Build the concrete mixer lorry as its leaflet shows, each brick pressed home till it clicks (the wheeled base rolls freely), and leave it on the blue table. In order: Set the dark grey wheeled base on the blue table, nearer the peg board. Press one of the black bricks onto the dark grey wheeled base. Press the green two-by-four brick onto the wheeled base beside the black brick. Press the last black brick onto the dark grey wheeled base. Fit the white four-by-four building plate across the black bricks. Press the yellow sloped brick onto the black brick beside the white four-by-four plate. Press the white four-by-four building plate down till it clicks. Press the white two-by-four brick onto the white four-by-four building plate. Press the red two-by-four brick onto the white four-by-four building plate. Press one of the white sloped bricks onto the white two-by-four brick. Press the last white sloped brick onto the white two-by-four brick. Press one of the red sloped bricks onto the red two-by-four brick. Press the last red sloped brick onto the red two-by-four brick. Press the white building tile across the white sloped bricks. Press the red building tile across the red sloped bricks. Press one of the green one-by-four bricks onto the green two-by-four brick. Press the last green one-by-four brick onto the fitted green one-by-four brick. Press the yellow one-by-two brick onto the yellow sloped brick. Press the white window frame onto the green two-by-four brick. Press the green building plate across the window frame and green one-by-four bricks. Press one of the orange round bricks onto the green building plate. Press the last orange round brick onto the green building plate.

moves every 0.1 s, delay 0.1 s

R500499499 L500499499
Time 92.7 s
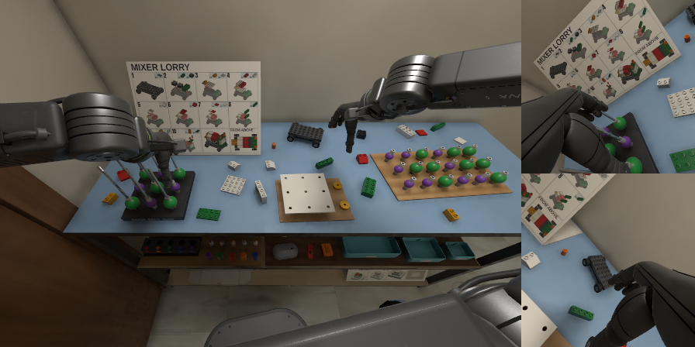C550 R552582353500600500481500598081t513490603i518589604m503589605r489590602l476588586e608510281 L451581326500600500519500402081t513510603i518411604m503410605r489410602l476412586e388529269 E489550

E509497
E527490
E543484
E544483
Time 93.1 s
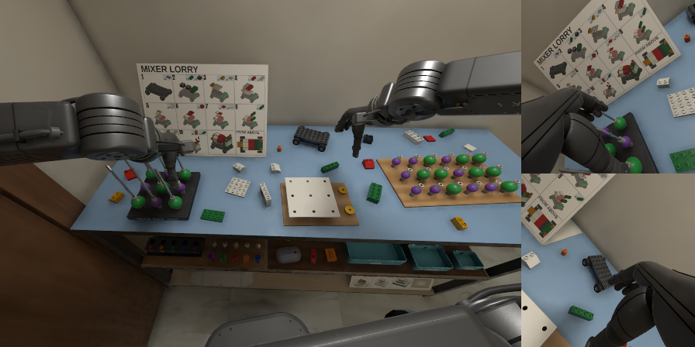C549 R559582350500600500487500599081t513490603i518589604m503589605r489590602l476588586e610511274 L457582328500600500513500401081t513510603i518411604m503410605r489410602l476412586e390529275 E492549

hold
hold
hold
hold
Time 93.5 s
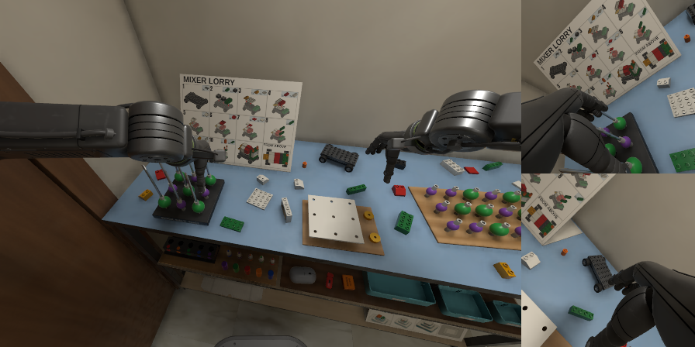C546 R573583341500600500500500600081t513490603i518589604m503589605r489590602l476588586e615511260 L469582332500600500501500400081t513510603i518411604m503410605r489410602l476412586e396530288 E500546

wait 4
R499498498500502502500
R497496496500504507500e501499496
R495493494499508513500e502499492
R493488492499512520500e504499487
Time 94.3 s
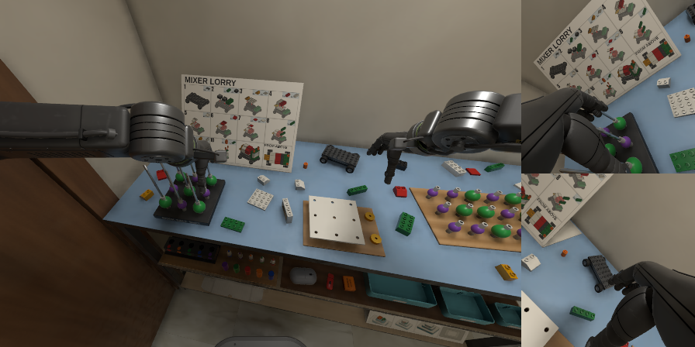C546 R574583340498600500501500600081t513490603i518589604m503589605r489590602l476588586e615512259 L470582333500600500500500400081t513510603i518411604m503410605r489410602l476412586e396530288 E500546

R490482491499517527500e505500482
R488476491498521535500e507500477
R486468491498525543500e508502472
R484460493498528551500e510505469
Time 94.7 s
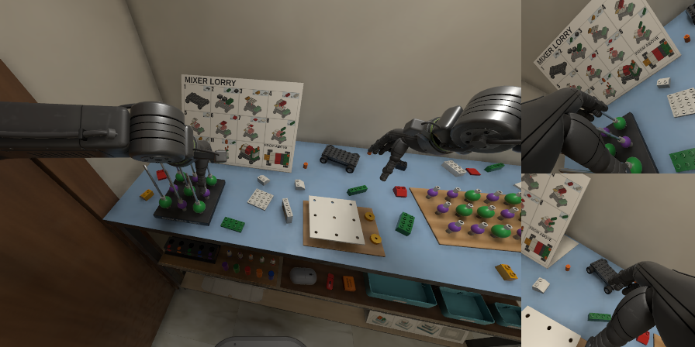C546 R569577338467594502519505598081t513490603i518589604m503590605r489590602l476588586e617511253 L470583333500600500500500400081t513510603i518411604m503410605r489410602l476412586e396530288 E500546

R485450495497531559500e511509466
R488440497496534566500e512513464
R495430499495536574500e512517463
R503423501494536581500e513523463
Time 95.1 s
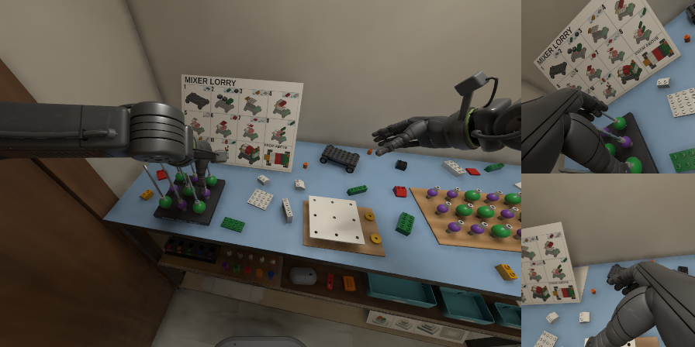C546 R563560337421558519541528587081t513490603i518589604m503590605r489590602l476588586e620513243 L470583333500600500500500400081t513510603i518411604m503410605r489410602l476412586e396530288 E500546

R515418502493536588500e513528465
R528419502491534594500e513533470 L499500499
R542425502489532600500
R553437501486529604500
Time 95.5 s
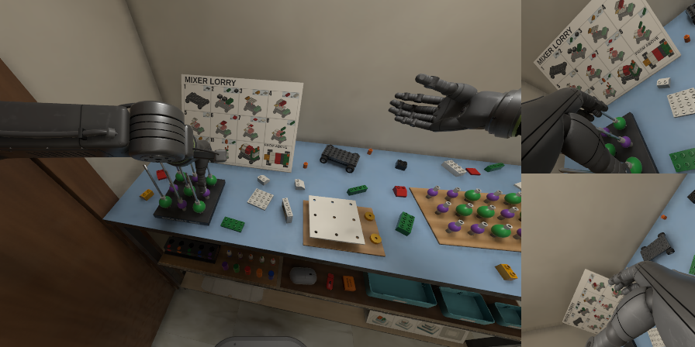C546 R568533339417478552524569568081t513490603i518589604m503590605r489590602l476588586e624520231 L469582333500600500500500400081t513510603i518411604m503410605r489410602l476412586e396530288 E500546

R559455500483525607500
R559476500479521608500e511544492
R552499500476517608500e510544499
R539520502473513606500e509543508
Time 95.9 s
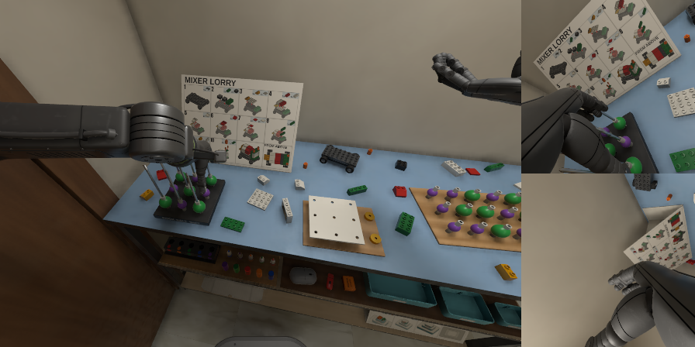C546 R589517340494434575454569556081t513490603i518589604m503590605r489590602l476588586e627533225 L469583333500600500500500400081t513510603i518411604m503410605r489410602l476412586e396530288 E500546

R522536505470510602500e508537516
R504546509468507596500e507532526
R488550512466506589500e506525535
R474548512464506581500e504517542
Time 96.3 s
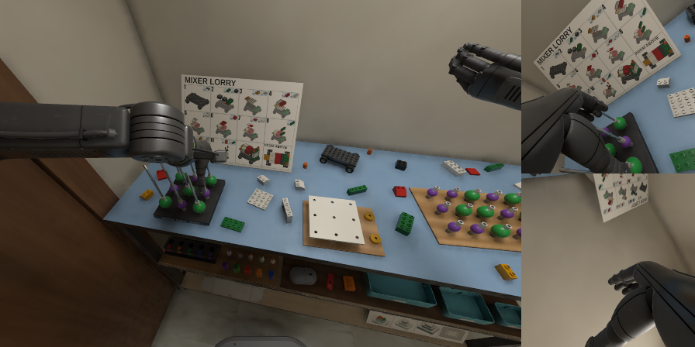C546 R598529343550491586414507551081t513490603i518589604m503590605r489590602l476588586e630545228 L469583333500600500500500400081t513510603i518411604m503410605r489410602l476412586e396530288 E500546

R464543511463507571500
R458537506462509562500
R455530501462510553500e496491545 Le501500500
R456523495463512544500e493483540
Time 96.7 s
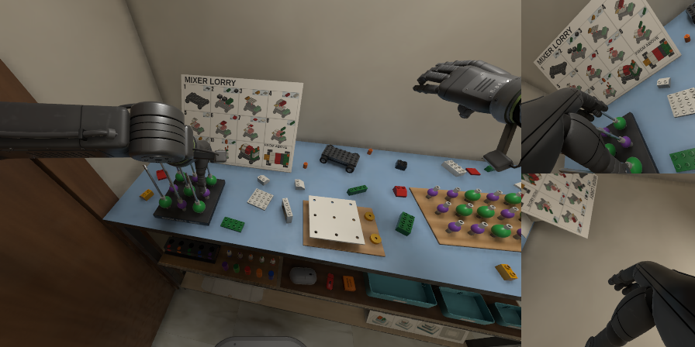C546 R590544346540553575427469561081t513490603i518589604m503590605r489590602l476588586e630549241 L469583333500600500500500400081t513510603i518411604m503410605r489410602l476412586e396530288 E500546

R460515489464513536500e492475534
R465510485466515530500e490470530
R472505482469516523500e491468521
R478502481472517518500e491470517
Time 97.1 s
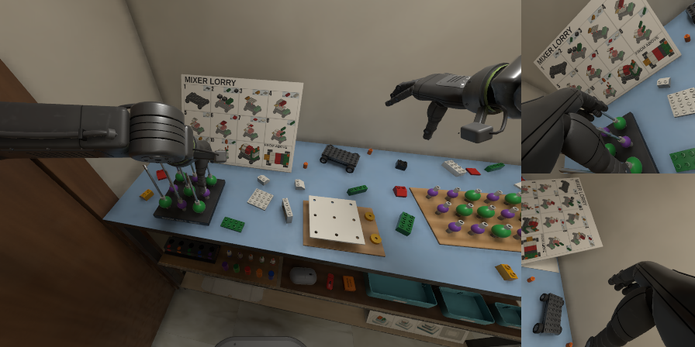C546 R575552342513591538454472584081t513490603i518589604m503590605r489590602l476588586e628544252 L469583333500600500500500400081t513510603i518411604m503410605r489410602l476412586e396530288 E500546

R484499480475517513500e491471513
R488497481479516510500e492476510
R492496483483514507500e493478506
R495496486487511505500e493481504
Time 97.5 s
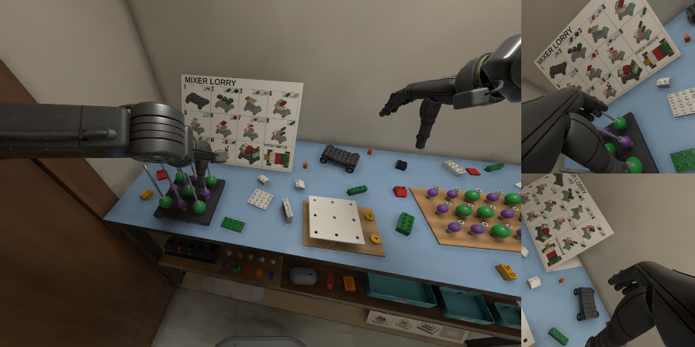C546 R570553335503599511473490596081t513490603i518589604m503590605r489590602l476588586e626535257 L469583333500600500500500400081t513510603i518411604m503410605r489410602l476412586e396530288 E500546

R497497490490508503500
R498498493494505502500
R498498496497503501500
hold
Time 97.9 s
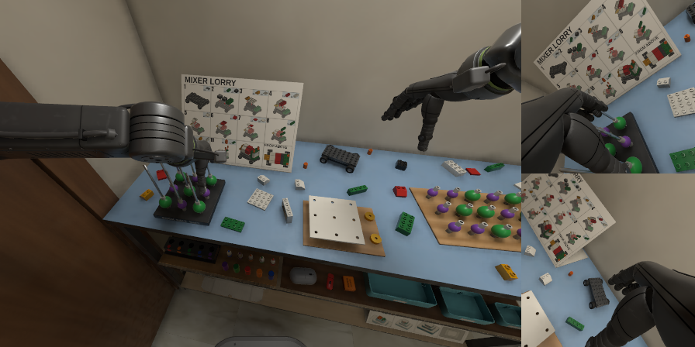C546 R569552332500600501482499598081t513490603i518589604m503590605r489590602l476588586e624530257 L469583333500600500500500400081t513510603i518411604m503410605r489410602l476412586e396530288 E500546

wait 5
R499499498
hold
hold
hold
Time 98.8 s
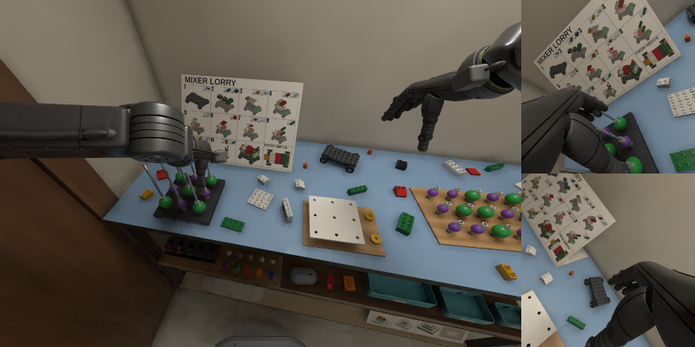C546 R568552332500600500482500598081t513490603i518589604m503590605r489590602l476588586e624530258 L469583333500600500500500400081t513510603i518411604m503410605r489410602l476412586e396530288 E500546

hold
Rm500499500
Ri498500500m500484499r500491501l500498501
Ri497500500m500463488r500464495l502480506
Ri496500500m501452468r502446473l505455497
Ri497500500m502463463r502455456l506447474
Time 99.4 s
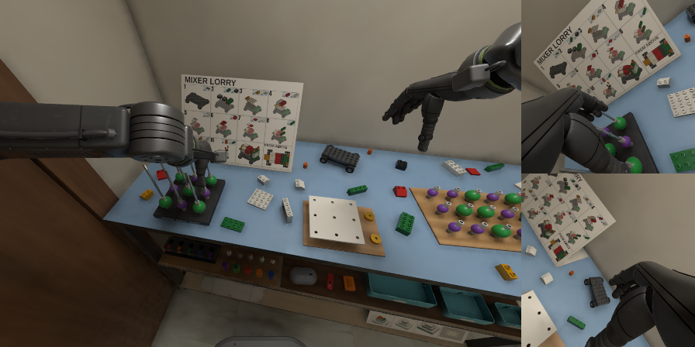C546 R568552332500600500482500598074t513490603i516589604m503564600r489568602l477577590e624530257 L469583333500600500500500400081t513510603i518411604m503410605r489410602l476412586e396530288 E500546

Ri498500500m502482472r502478459l504465460
hold
Rm500498494l500501486
Ri500499500m500500495r500500497l500501496
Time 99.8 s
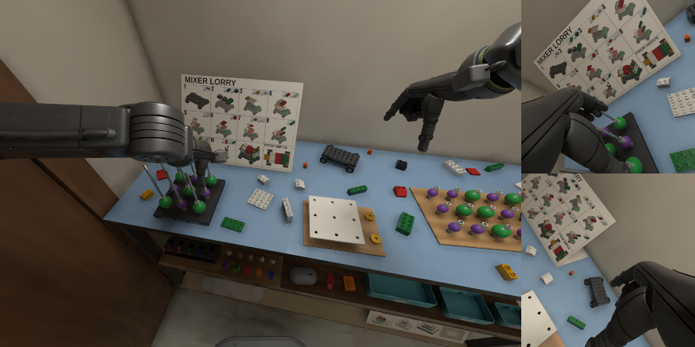C546 R568552332500600500482500598060t513489603i513589604m505536566r491534557l482532553e624530258 L469583333500600500500500400081t513510603i518411604m503410605r489410602l476412586e396530288 E500546

R493506507500502500500t500502501r500500499l500500498
R483518520500506500500t500513503i500487503m500500498r500500498
R474528532500509500500t500502501i500497501r501500500
R468535540500511499500t500502501r501500500e475480541
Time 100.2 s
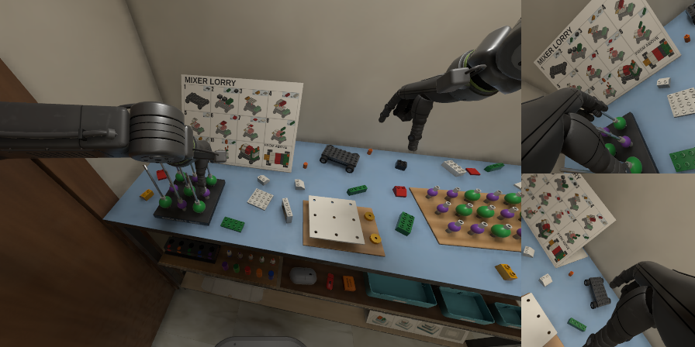C546 R566555335500600500486500599052t513495605i513583606m505536562r491534555l482533551e623529260 L469582333500600500500500400081t513510603i518411604m503410605r489410602l476412586e396530288 E500546

R466537543500511499500r500500501
R465538543501511500500m500501500
R465538543501512500500
R465539543501512500500
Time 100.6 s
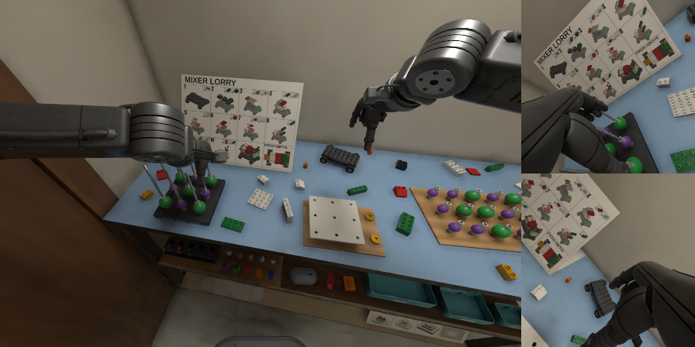C546 R556566348500600499497501600054t513494605i513584605m505536562r492534556l482533550e615523273 L469583333500600500500500400081t513510603i518411604m503410605r489410602l476412586e396530288 E500546

R465539543501512500500
R465539543501512500500e453503548
R465537542502511500500e451506545
R467535540502511500500
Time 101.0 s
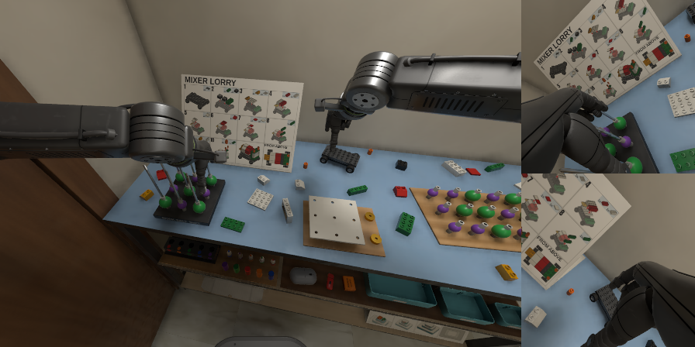C546 R545578362500600498510502599054t513494605i513584605m505537562r492534556l482533550e602522288 L469583332500600500500500400081t513510603i518411604m503410605r489410602l476412586e396530288 E500546

R471531536502509500500
R476527530501508500500
R483519521501506500500
R490511512
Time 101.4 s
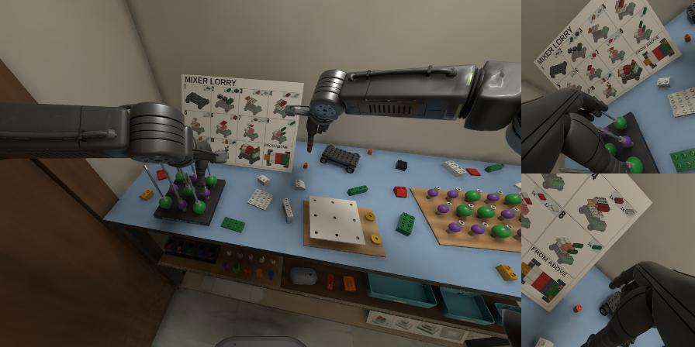C546 R537588373500600499520501598054t513494605i513584605m505537562r492534556l482533550e589526299 L470583332500600500500500400081t513510603i518411604m503410605r489410602l476412586e397530288 E500546

hold
hold
hold
hold
hold
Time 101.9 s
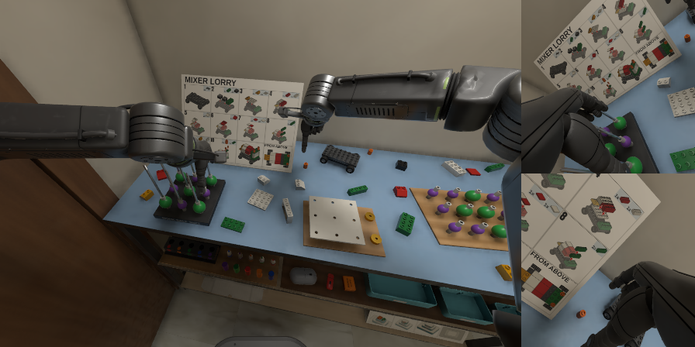C546 R535590375500600499522501597054t513494605i513584605m505537562r492534556l482533550e584528302 L469583332500600500500500400081t513510603i518411604m503410605r489410602l476412586e397530288 E500546

hold
hold
R501499499
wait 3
B501499498
B506491487
B513478470
B520465454
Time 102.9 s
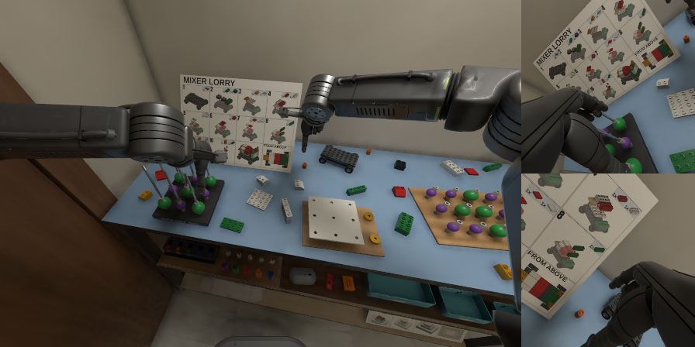C546 R536589376501600500522500597054t513494605i513584605m505537562r492534556l482533550e586528303 L470583333501600500500500400081t513510603i518411604m503410605r489410602l476412586e398530288 E500546

B523459446
B522460448
B517470459
B509484478
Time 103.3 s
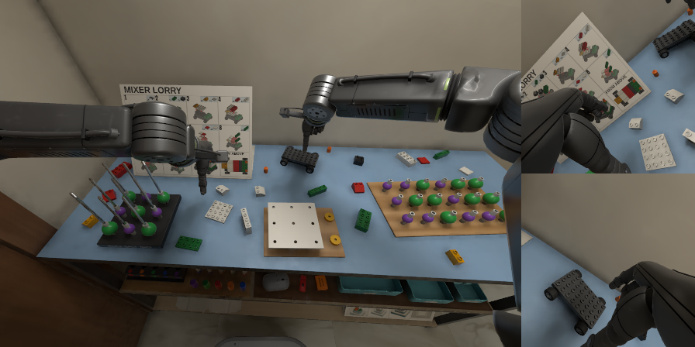C546 R536590376500600499523501597054t513494605i513584605m505537562r492534556l482533550e588528301 L470583332500600499500499400081t513510603i518411604m503410605r489410602l476412586e400530290 E500546

hold
hold
hold
hold
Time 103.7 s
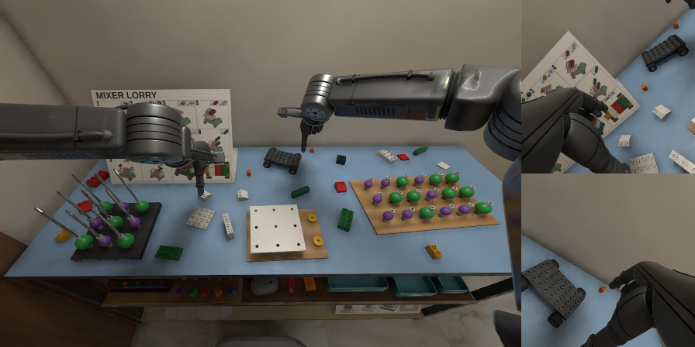C546 R535589375501600500522500597054t513494605i513584605m505537562r492534556l482533550e585527302 L469582332500600500500500400081t513510603i518411604m503410605r489410602l476412586e396530287 E500546

hold
hold
hold
hold
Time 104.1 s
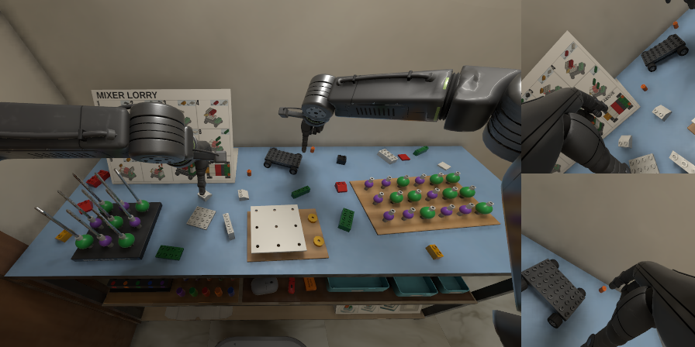C546 R535590376500600499522501597054t513494605i513584605m505537562r492534556l482533550e584528302 L469583332500600500500500400081t513510603i518411604m503410605r489410602l476412586e396530287 E500546

hold
hold
R491517511500503500500
R482534523500506500500
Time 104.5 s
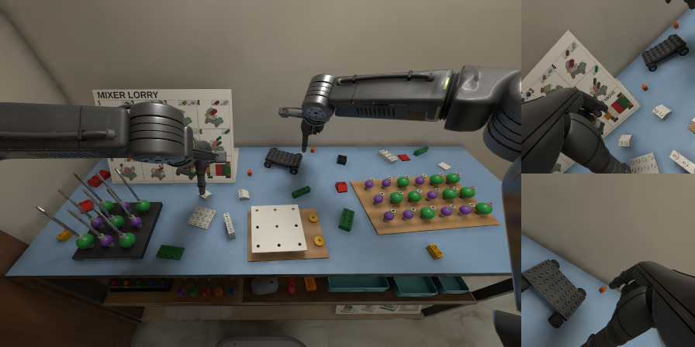C546 R535590376500600499522501597054t513494605i513584605m505537562r492534556l482533550e584528302 L469583332500600500500500400081t513510603i518411604m503410605r489410602l476412586e397530288 E500546

R474549532500508500500
R472553535501509500500
R475548531501508500500
R479538524502507500500
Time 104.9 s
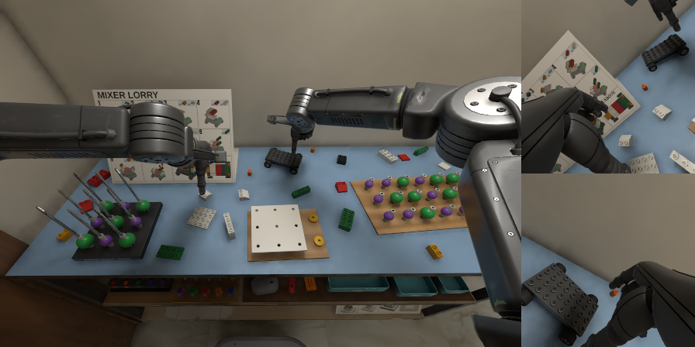C546 R529602384500600498529502596054t513494605i513584605m505537562r492534556l482533550e573536309 L470583332500600500500500400081t513510603i518411604m503410605r489410602l476412586e397530288 E500546

R487524514
R493513507
R497505502501501500500
hold
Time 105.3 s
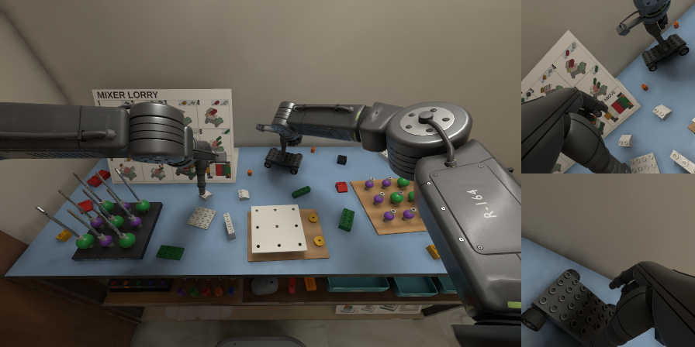C546 R524611390500600499535501594054t513494605i513584605m505537562r492534556l482533550e563545312 L470583332500600500500500400081t513510603i518411604m503410605r489410602l476412586e397530288 E500546

hold
hold
R499506501
R498513502501500501500
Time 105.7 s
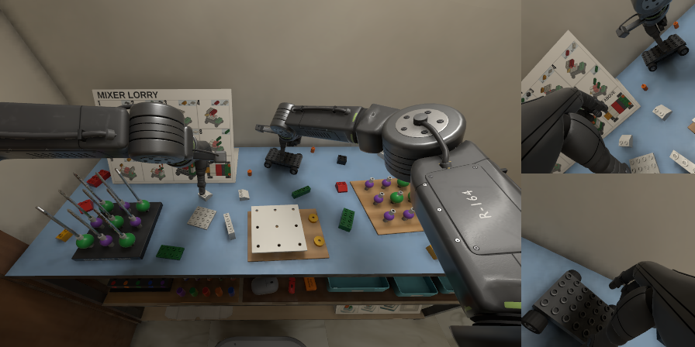C546 R523612391501600499535500594054t513494605i513584605m505537562r492534556l482533550e562546312 L470583332500600500500500400081t513510603i518411604m503410605r489410602l476412586e397530288 E500546

R498520502
R499523501
R500520499
R501515499
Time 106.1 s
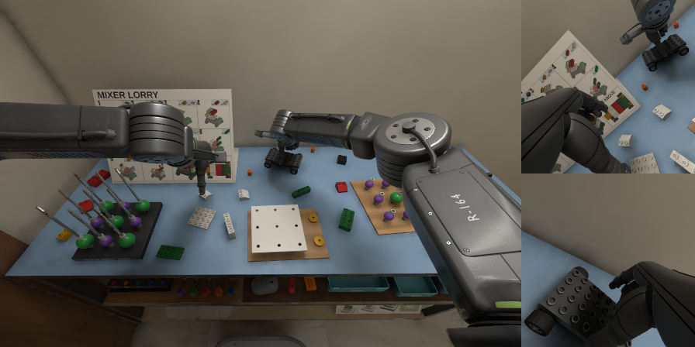C546 R523617391500600500535500594054t513494605i513584605m505537562r492534556l482533550e560550312 L470583332500600500500500400081t513510603i518411604m503410605r489410602l476412586e397530288 E500546

hold
R501504499
hold
hold
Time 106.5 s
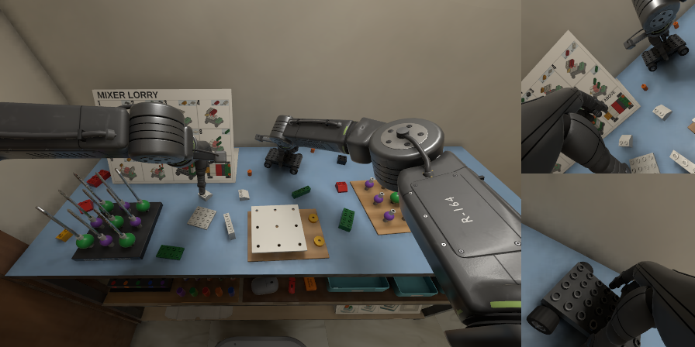C546 R523621392500600500535500594054t513494605i513584605m505537562r492534556l482533550e560552312 L470583332500600500500500400081t513510603i518411604m503410605r489410602l476412586e397530288 E500546

hold
Rt500502500i500497500
Rt500505500i500494500
hold
Rt500504500i500495500
Rt500504500i500495500
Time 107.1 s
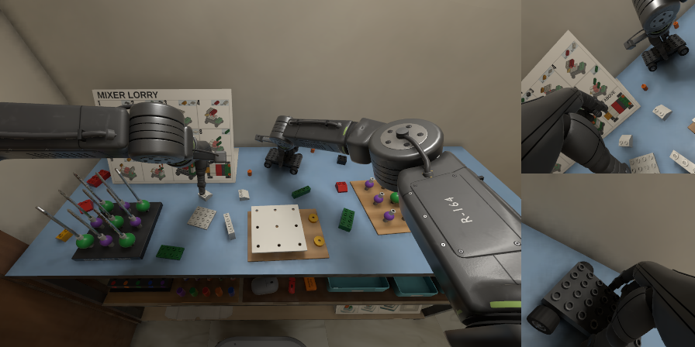C546 R523621392500600500535500594046t513499605i513579605m505537562r492534556l482533550e560552312 L470583332500600500500500400081t513510603i518411604m503410605r489410602l476412586e397530288 E500546

Rt500504500i500494500
Rt500504500i500495500
Rt500499500i500499500
Rt500508500i500492500r500500499l501500499
Rt500516500i500483499m500500497r500500497l501500498
Rt501523499i501477498
Rl501500498
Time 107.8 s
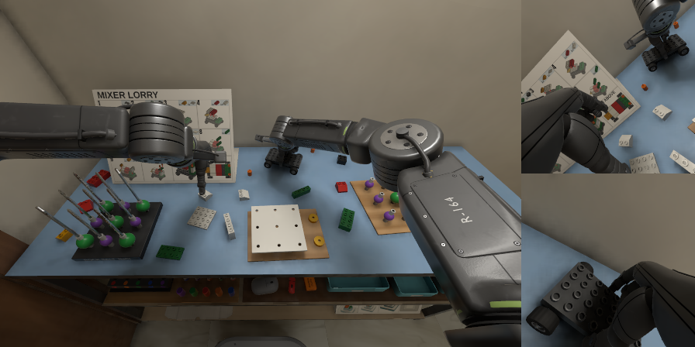C546 R523621391500600500535500594040t513502605i512574605m505537561r492534554l482533549e560552312 L470583332500600500500500400081t513510603i518411604m503410605r489410602l476412586e397530288 E500546

Rt501523498i502477497m500500497r500500498l501500498
Rr500500498
Rm500500497r500500498l500500498
hold
Rm500500498r500500498l500500498
hold
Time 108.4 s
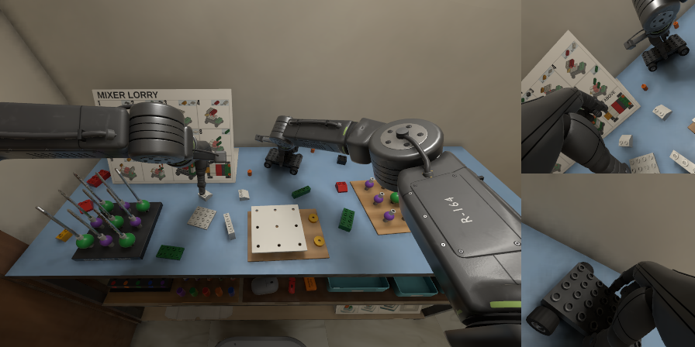C546 R523621391500600500535500594040t513503604i512573605m505537556r492533551l482533546e560552312 L470583332500600500500500400081t513510603i518411604m503410605r489410602l476412586e397530288 E500546

R500496498m500500498r500500498l500500498
R501492498500499500500
R506481496500496500500
R512474493500492500500m500501498r500501499l500501499
R521477489500486500500e534479495
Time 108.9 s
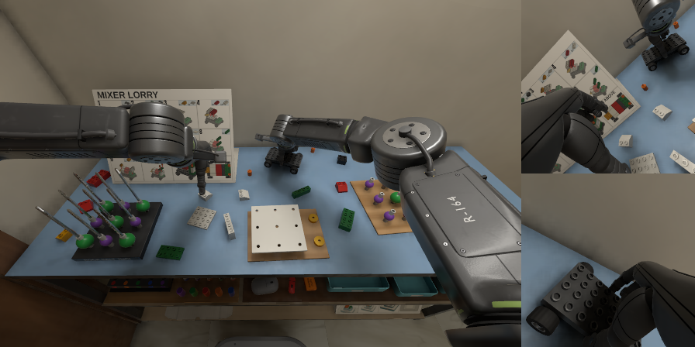C546 R523620391500600500534500594040t513503604i512573605m505537554r492533549l482533544e561551312 L470583332500600500500500400081t513510603i518411604m503410605r489410602l476412586e397530287 E500546

R528488486500482500500
R532499484500480500500
R532505484500480500500t500523499r499501499l500501499
R527507485500483500500
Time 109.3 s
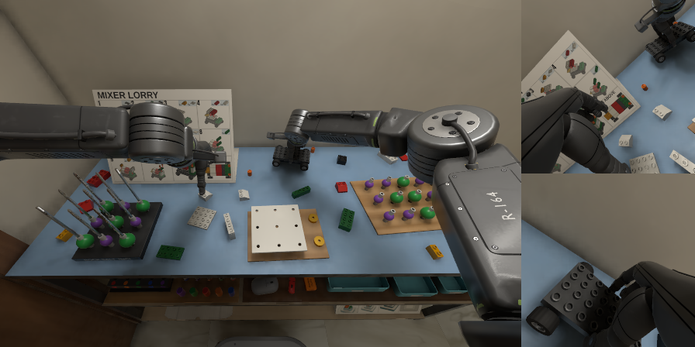C546 R530615388500600500518499598040t513503604i512573605m505538552r492534548l482534543e573545310 L470583332500600500500500400081t513510603i518411604m503410605r489410602l476412586e397530288 E500546

R521506488500486500500
R514504491500491500500
Rr500501499
R503500497
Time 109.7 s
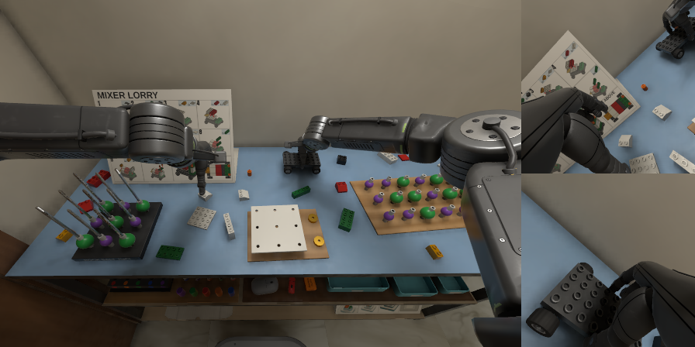C546 R537617384500600501502499600040t512502605i512573605m505538552r491535547l482535543e583545307 L469583332500600500500500400081t513510603i518411604m503410605r489410602l476412586e396530288 E500546

hold
hold
R500504499
R500508499
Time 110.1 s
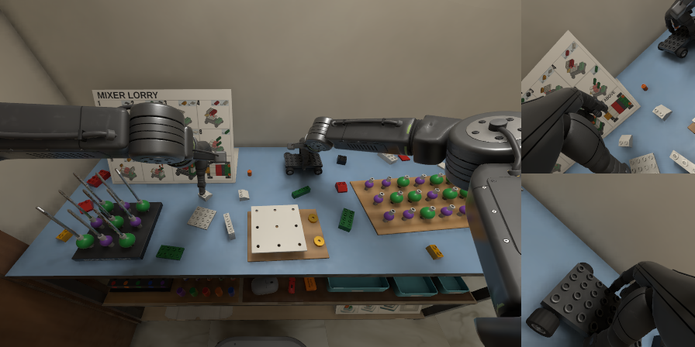C546 R538617384500600501500499600040t512502605i512573605m505538552r491536547l482535542e584545306 L469583332500600500500500400081t513510603i518411604m503410605r489410602l476412586e396530288 E500546

R500511499
R500511499
R500508499
R500505499
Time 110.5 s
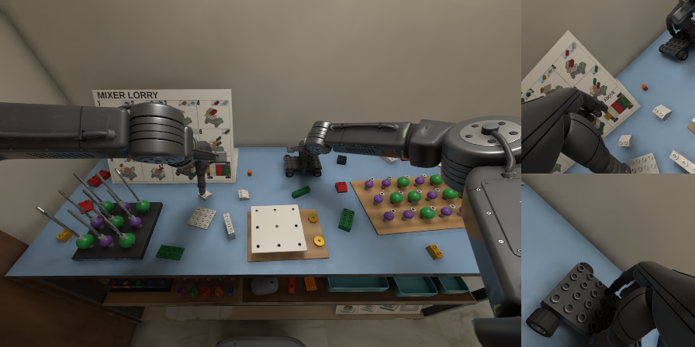C546 R538621384500600500500500600040t512502605i512573605m505538552r491536547l482535542e584547306 L469583332500600500500500400081t513510603i518411604m503410605r489410602l476412586e396530288 E500546

hold
R500501499
Rt502524498
hold
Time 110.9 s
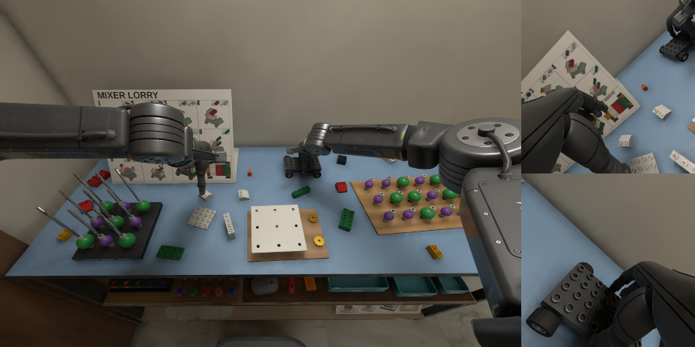C546 R538622384500600501500499600040t512502605i512573605m505538552r491536547l482535542e583548307 L469583332500600500500500400081t513510603i518411604m503410605r489410602l476412586e397530288 E500546

hold
hold
Lm500501500
Li498500500m500516499r500509501l500502501
Li497500500m500537488r500536496l502520506
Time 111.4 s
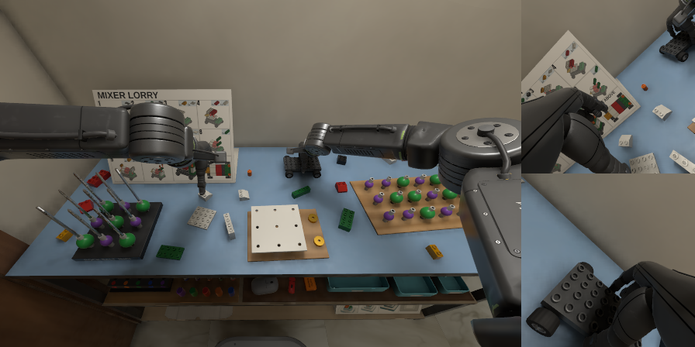C546 R538622384500600500500500600040t512503605i512573605m505538552r491536547l482535542e583548307 L469583332500600500500500400081t513510603i518411604m503411605r489410602l476412586e397530288 E500546

Li496500500m501548468r502554473l505545497
Li497500500m502537463r502546457l506552474
Li498500500m502518472r502523461l504535460
Lr501504479
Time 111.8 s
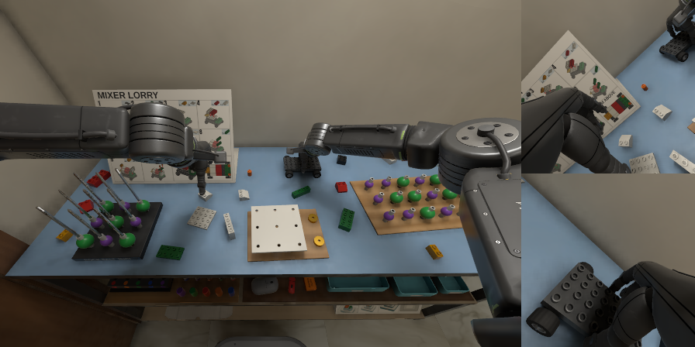C546 R538622384500600500500500600040t512503605i512573605m505538552r491536547l482535542e583548307 L469583332500600500500500400062t513510603i514411604m505461573r491466571l481463575e397530288 E500546

Lm500502494l500501486
Rt502522499i502479498 Lm500500496r500500496l501500496
R501500499500499500500t501510500i501490500 Lr500499496l500500498
R501500498499499500500t500499500i499500500 Lm500499498r500499497
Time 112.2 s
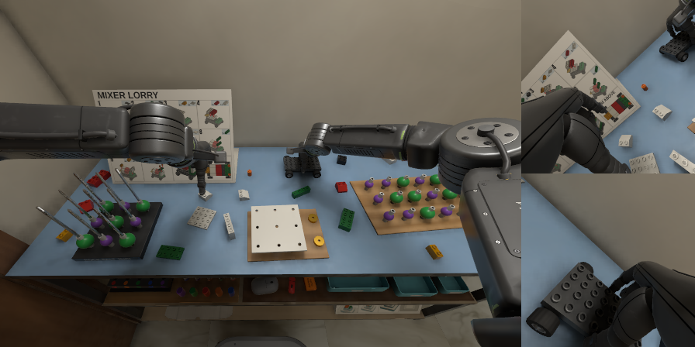C546 R538622384500600500500500600040t512502605i512573605m505538552r491536547l482535542e583548307 L469583332500600500500500400061t513511603i513411604m505464564r492467558l482468552e397530288 E500546

Ri500501500 Lr500500499
Rt500498500i500501500
Rt500498500i501501500
R500499499t500497500i500502500
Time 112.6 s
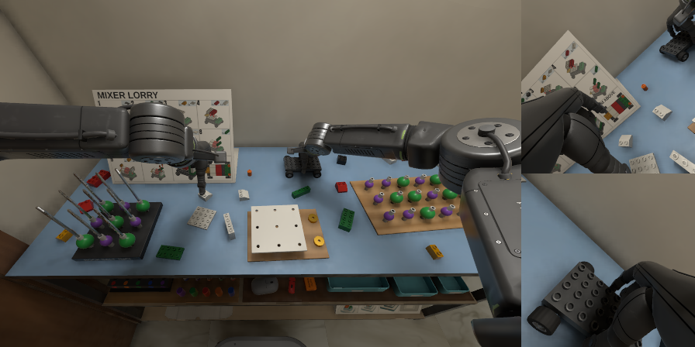C546 R538622384500600500499500600044t512500604i512575605m505538552r491536547l482535542e583548307 L469583332500600500500500400061t513511603i513411604m505463562r492466556l482468550e396530288 E500546

R500485499500502501500t500493500i500510500m500499504r500498502l500500502
R500462499500504501500t500496500m500500505r500498505l500499502e501479498
R503442498500507500500i500505500m500500505r500499504l501498505e505469494
R509432495500510500500m500500505r500500503l500499503e508461490
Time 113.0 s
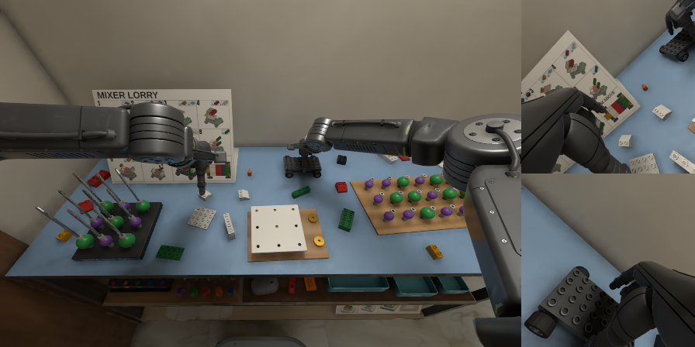C546 R538616384500600500502500600054t512495604i512585605m505537556r491534550l481534544e584546306 L469583332500600500500500400061t513511603i513411604m505463562r492467556l482468550e396530287 E500546

R522437488500512500500m500499504r500501504
R538450480500513500500m500499504l500500501
R553466473500513500500l501500501
R562480468499513500500l501500501
